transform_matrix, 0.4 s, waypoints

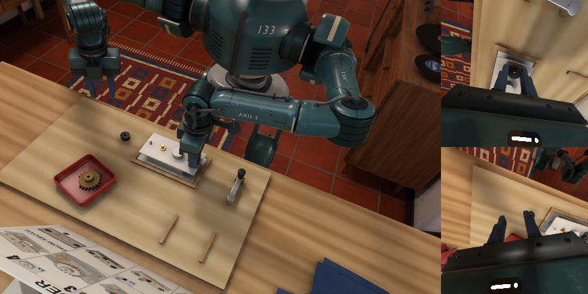R 369 -278 134, 0 0 -100, -53 85 0, 37. L 401 11 61, 0 0 -100, 99 11 0, 25. Base. Camera 875 207 737, -62 -17 -77, -39 91 11
right matrix: -0.847 -0.531 -0.004 0.369 -0.531 0.848 0.001 -0.278 0.003 0.003 -1.000 0.134; gripper: 0.037
left matrix: -0.115 0.993 0.002 0.401 0.993 0.115 -0.002 0.011 -0.002 0.001 -1.000 0.061; gripper: 0.025
base: 0.000 0.000 0.000

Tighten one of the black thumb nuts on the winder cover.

right matrix: -0.848 -0.531 -0.004 0.369 -0.531 0.848 0.001 -0.278 0.003 0.003 -1.000 0.135
left matrix: 0.696 0.718 -0.001 0.401 0.718 -0.696 -0.003 0.012 -0.003 0.002 -1.000 0.060; gripper: 0.021
